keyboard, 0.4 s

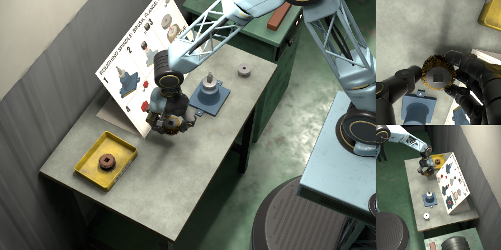R -60 1541 978, -1 100 0, -94 -1 33, 52, tips 0 -39 175, 30 19 177, 0 37 178, -30 22 178. Camera 1656, 0 85 53, 100 0 0

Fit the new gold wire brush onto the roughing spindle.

> d25 r50 w33 e3 x15
